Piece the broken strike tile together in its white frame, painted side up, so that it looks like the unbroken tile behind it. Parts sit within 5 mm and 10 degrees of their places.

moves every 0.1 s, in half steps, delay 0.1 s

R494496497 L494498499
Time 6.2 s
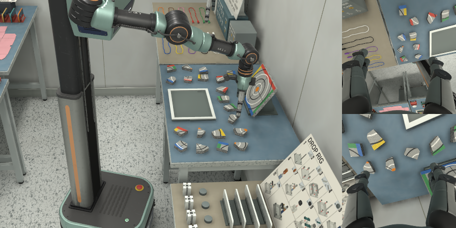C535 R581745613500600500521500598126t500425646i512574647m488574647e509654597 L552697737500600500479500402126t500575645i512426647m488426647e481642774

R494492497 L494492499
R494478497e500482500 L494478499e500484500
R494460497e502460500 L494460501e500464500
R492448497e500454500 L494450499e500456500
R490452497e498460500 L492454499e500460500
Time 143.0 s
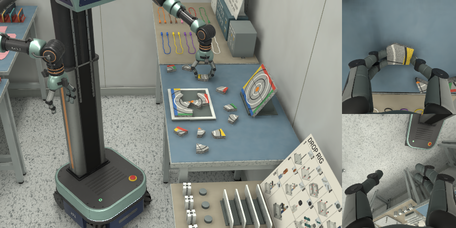C535 R400735588501600502553498585070t500456646i512543647m488543647e322664601 L550771715502600500400502497047t500532645i512468646m488468646e491684762

hold
L500476500
L498456498500502500500
L490450484500518500500
L479460465500536500500
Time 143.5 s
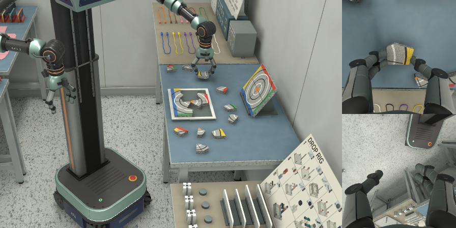C535 R400735588501600502553498585070t500456646i512543647m488543647e322664601 L549766715502600500400502499047t500532645i512468647m488469647e493682765

L467474436500560500500
L458488417500578500500
L453496408500586502500
L451498408500588502500
L453498408500588500500
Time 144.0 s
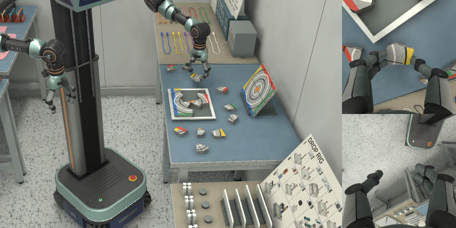C535 R400735588501600502553498585070t500456646i512543647m488543647e322664601 L540762696501600499417502556047t500532645i512468647m488469647e486690756

L454500412500584500500
L459502421500576500500
L465506434500564500500
L476508456500546500500
L486510474498528500500
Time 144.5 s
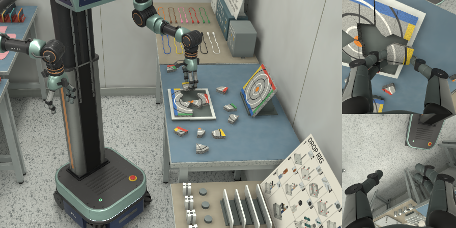C535 R400736587502600502553498585070t500456646i512543647m488543647e322664601 L529763675500600499472501596047t500532645i512468647m488469647e472701732

L494506489498514500500
L498502500
L500498502500500500500
hold
hold
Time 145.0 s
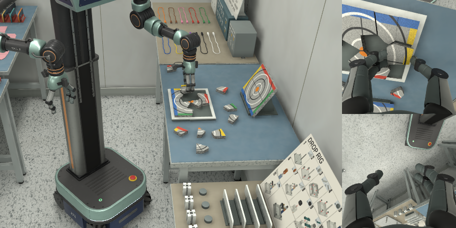C535 R400735588501600502553498585070t500456646i512543647m488543647e322664601 L528764674500600498478502598047t500532645i512468647m488469647e471701730

hold
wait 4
L499498504
hold
hold
hold
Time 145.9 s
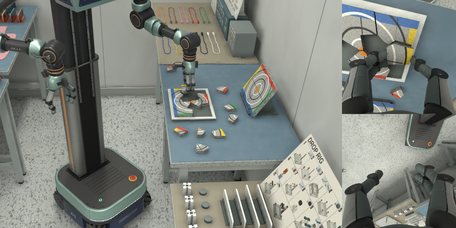C535 R400736588501600502553498585070t500456646i512543647m488543647e322664601 L528764674500600498478502598047t500532645i512468647m488469647e471701730

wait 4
L502498500
L504502501
L504506501
L500508502
L498510502
L498510502
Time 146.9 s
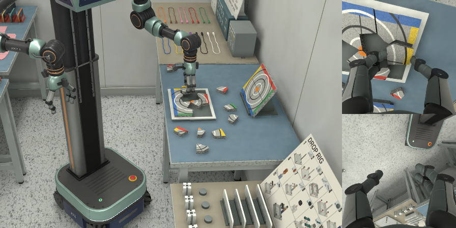C535 R400736588501600502553498585070t500456646i512543647m488543647e322664601 L529766674500600498478502598047t500532645i512468647m488469647e471701730

L500510502
L500510502
L497506504
L493502503
L493500503
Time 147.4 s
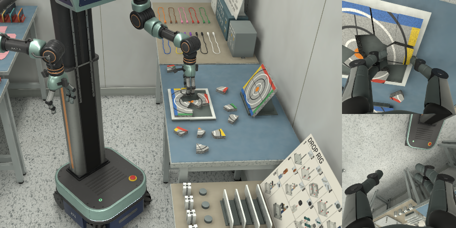C535 R400736588501600502553498585070t500456646i512543647m488543647e322664601 L528768674500600498478502598047t500532645i512468647m488469647e471702729

L495502503
hold
hold
L500500502
hold
hold
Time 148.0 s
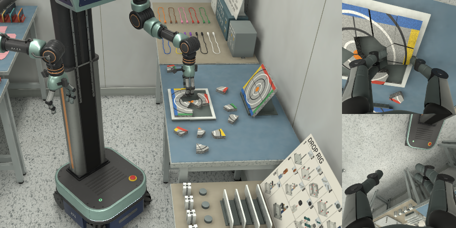C535 R400736588502600502553498585070t500456646i512543647m488543647e322664601 L528769674500600498478502598047t500532645i512468647m488468647e470702729

L500498502t500491498i500508498m500507498
Lt500496499i500503499m500503499
Lt500501500i500499500m500499500
L500496502t500502500i500498500m500498500
L500484502t500503500i500497500m500497500
L499474506500498500500t500504500i500496500m500496500
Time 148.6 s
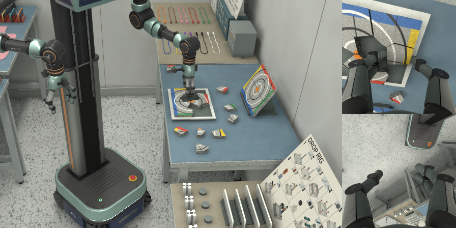C535 R400736588502600502553498585070t500456646i512543647m488543647e322664601 L528768674500600498478502598051t500534645i512466647m488467646e470702729

L498472526500482500500i500496500m500496500
L497476550500460500500t500503500
L497484585500436500500i500499500
L496494607500418500500
L496500619500408500500
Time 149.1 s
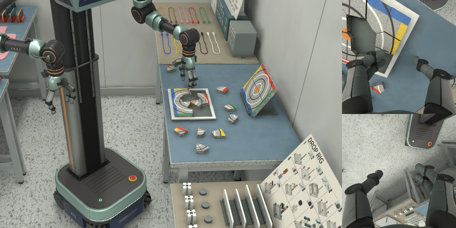C535 R400736587502600502553498585070t500456646i512543647m488543647e322664601 L528763689501600499440502580058t500538645i512463647m488463646e473696748

L497500617498406500500
L497498617498406500500
L496498619500404500500
L497500615500408500500
L497500613500408500500
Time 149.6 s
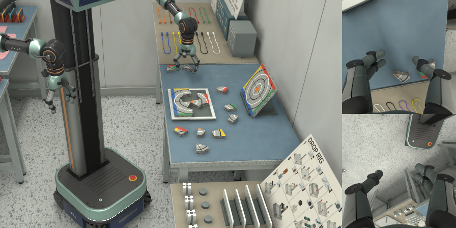C535 R400735588502600502553498585070t500456646i512543647m488543647e322664601 L527763716502600500402502518059t500538645i512463647m488463646e483677774

L497504603500416500500
L497508585498430500500
L499510559498452500500
L501510536500470500500
L500506516500484500500
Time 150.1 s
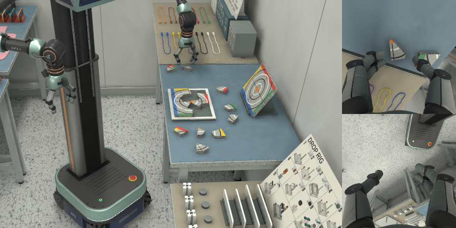C535 R400735588501600502553498585070t500456646i512543647m488543647e322664601 L528765739502600500410502457059t500538645i512463647m488463646e497650786

hold
L498498502
hold
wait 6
L498498498
hold
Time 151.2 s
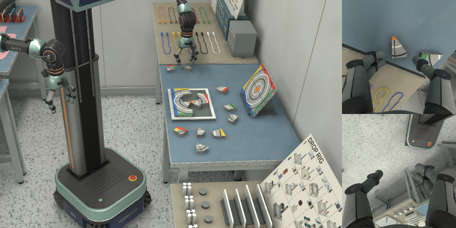C535 R400735588501600502553498585070t500456646i512543647m488543647e322664601 L528765739502600500411502455059t500538645i512463647m488463646e497650786

hold
hold
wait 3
L500516502
L500530502502502500500
L498530500
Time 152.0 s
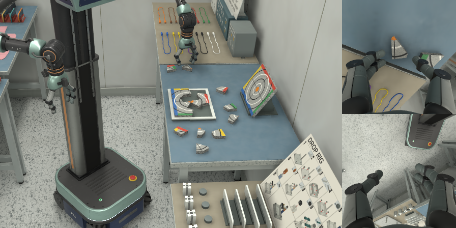C535 R400735588501600502553498585070t500456646i512543647m488543647e322664601 L527768739502600501411502455059t500538645i512463647m488463646e495652786

L498518498
L500508500500500500500
L500502500
hold
hold
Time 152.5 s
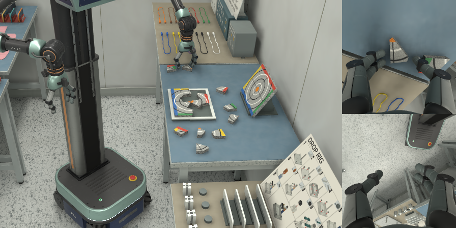C535 R400735588501600502553498585070t500456646i512543647m488543647e322664601 L527771739501600501411502455059t500538645i512463647m488463646e489660785

Lt500492500i500508500m500508500
Lt500488500i500512500m500512500
Lt500488500i500512500m500512500
Lt500489500i500512500m500512500
Lt500497499i500503499m500503499
Lt500494498i500505498m500504499
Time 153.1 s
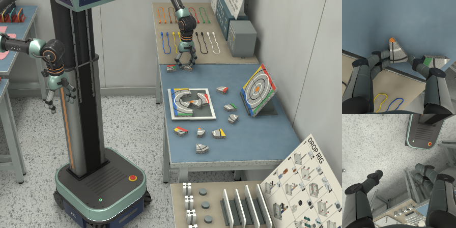C535 R400735588502600502553498585070t500456646i512543647m488543647e322664601 L527771739502600501411502455036t500527645i512474647m488474647e489660785

Lt500490496i500508497m500506497
Lt500490497m500506498
Lt500490497i500509498m500507498
hold
hold
L500478500
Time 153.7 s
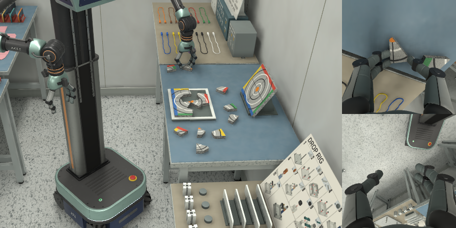C535 R400735588502600502553498585070t500456646i512543647m488543647e322664601 L527771739502600501411502455034t500526645i512475646m488475646e489660785

L501456496
L500450474500504500500
L500460445500508502500
L501474413500514500500
L501488395500518500500
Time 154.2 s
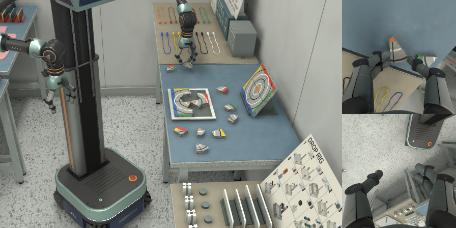C535 R400735588501600502553498585070t500456646i512543647m488543647e322664601 L528762732501600501409502459034t500526645i512475646m488475646e494657785

L500496377500520500500
L501498371500522500500
L502498367500522500500
L504498365500524500500
L504500365500524500500
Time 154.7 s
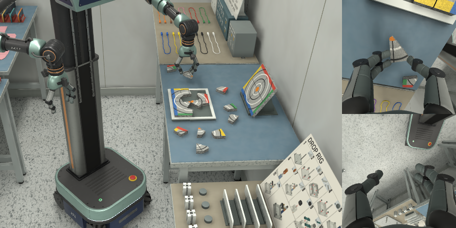C535 R400735588502600501553498585070t500456646i512543647m488543647e322664601 L527761704501600501403501475033t500525645i512475646m488476646e478687764

L504500367500522500500
L502502381500520498500
L501504397500518498500
L498508429500512500500
L501508456500508500500
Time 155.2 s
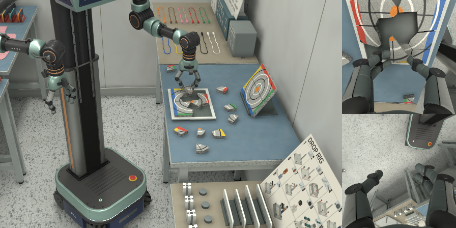C535 R400736587501600502553498585070t500456646i512543647m488543647e322664601 L528762669502600501400502495033t500525645i512475646m488476646e469702722

L501506480
hold
L500500502
hold
hold
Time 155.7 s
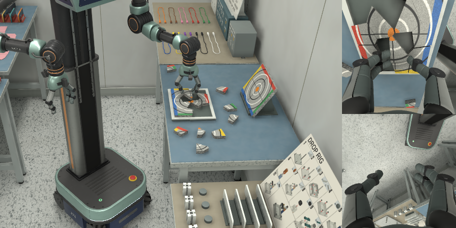C535 R400736588501600502553498585070t500456646i512543647m488543647e322664601 L528764664502600501400502497033t500525645i512475646m488476646e469702718

hold
hold
L499498504
hold
hold
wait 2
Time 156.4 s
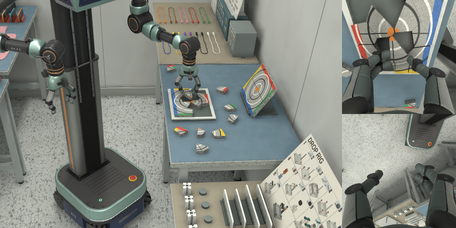C535 R400736588502600502553498585070t500456646i512543647m488543647e322664601 L528764665502600501400502497033t500525645i512475646m488476646e469702719

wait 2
L499498504494502499500
L501498506486502500500
L499500508486502500500
L499506506492502501500
L499510504
L500510502
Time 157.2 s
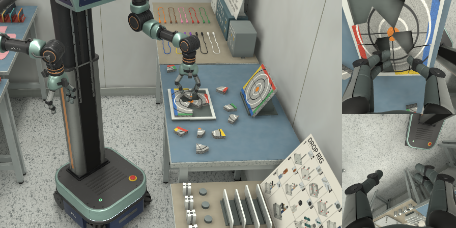C535 R400735588502600502553498585070t500456646i512543647m488543647e322664601 L528765665501600493400501499033t500525645i512475646m488476646e470702724

L497506504
L495502503
hold
hold
hold
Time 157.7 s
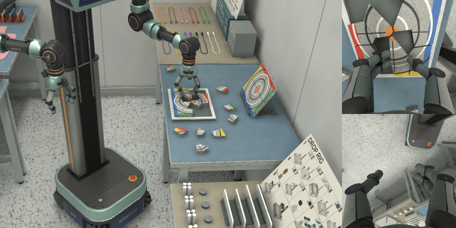C535 R400736588502600502553498585070t500456646i512543647m488543647e322664601 L527766666501600493400501499033t500525645i512475646m488476646e469702724

Lt500492498i500507498m500505499
Lt500496499i500503499m500502499
Lt500501500i500499500m500499500
Lt500502500i500498500m500498500
Lt500503500i500497500m500497500
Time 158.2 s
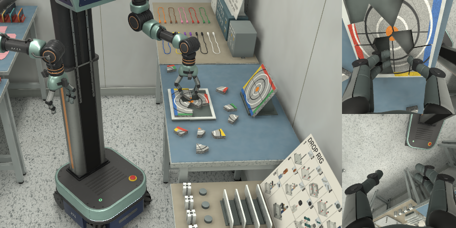C535 R400736588501600502553498585070t500456646i512543647m488543647e322664601 L527766666501600493400501499035t500526645i512474646m488475646e469702724

Lt500504500i500496500m500496500
Lt500505500i500495500m500495500
Lm500495501
Lt500503501
hold
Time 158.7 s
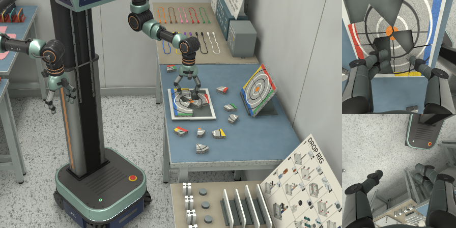C535 R400736588502600502553498585070t500456646i512543647m488543647e322664601 L527766666501600493400501499047t500532645i512468647m488469646e469702724

Li500499500
L500492502
L500482502t500501500
L500480502
L499486504
L500492502
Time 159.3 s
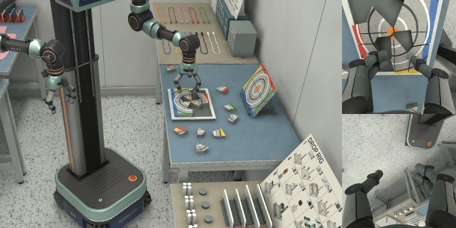C535 R400736588502600502553498585070t500456646i512543647m488543647e322664601 L528763666501600493400501499049t500534646i512468646m488468647e469702725

hold
hold
hold
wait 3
L522500513500506500500t500507500i500493500m500492500
L551502526502516498500
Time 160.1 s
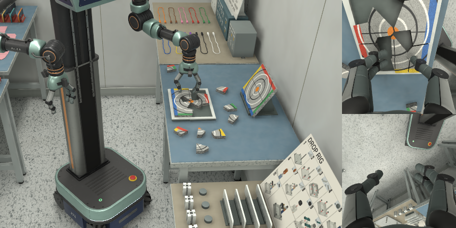C535 R400736588502600502553498585070t500456646i512543647m488543647e322664601 L529763666501600493400501500051t500535646i512467647m488467647e471702725

L587500539504524499500
L610500549504532499500i500497500
L619498554504534499500
L615500554504534499500
L606502548504530499500
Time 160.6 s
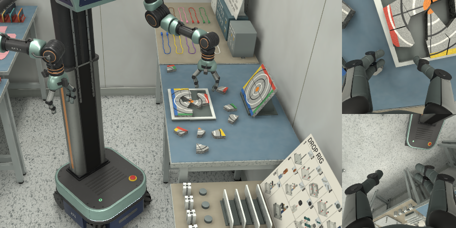C535 R401735588501600502553498585070t500456646i512543647m488543647e322664601 L556763678501600497404502527063t500540646i512461647m488460647e494696729

L583506541504524499500
L556508529503518496500
L534508517500512498500
L515504508500506498500
L505500505
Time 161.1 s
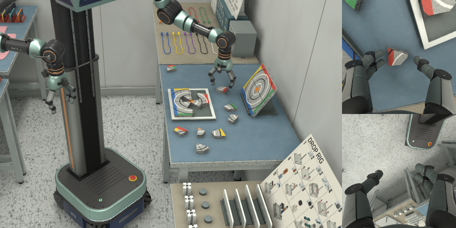C535 R400735588501600502553498585070t500456646i512543647m488543647e322664601 L570765684501600499409502541063t500541646i512461647m488460647e504692727

hold
hold
hold
hold
L498498500
hold
L498498500
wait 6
L498514502
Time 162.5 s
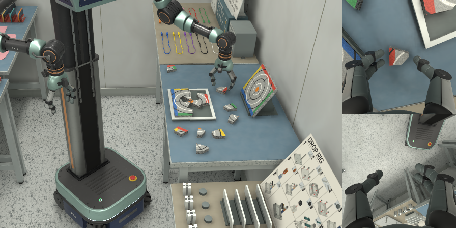C535 R400735588501600502553498585070t500456646i512543647m488543647e322664601 L570766683502600499409502541063t500541646i512461647m488460647e504692727

L498528502
L498530502
L500518500
hold
hold
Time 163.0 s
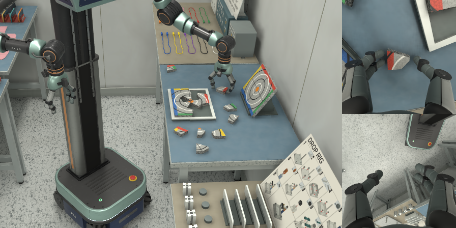C535 R400735588501600502553498585070t500456646i512543647m488543647e322664601 L570771683502600499409502541063t500541646i512461647m488460647e504693725

hold
hold
L500500502t500496500i500504500m500504500
Lt500488500i500512500m500512500
Lt500488500i500512500m500512500
Lt500498500i500501500m500502500
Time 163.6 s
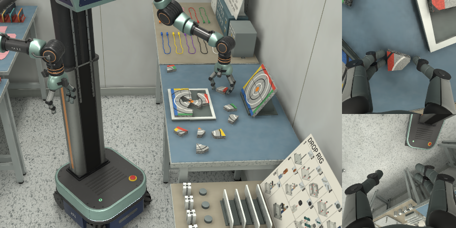C535 R400735588501600502553498585070t500456646i512543647m488543647e322664601 L570771683502600499409502541056t500537646i512464647m488464647e504693725

Lt500495499i500503499m500503499
L498498502t500491497i500507498m500506498
Lt500488497i500509498m500508498
hold
Lt500489498i500509499m500509499
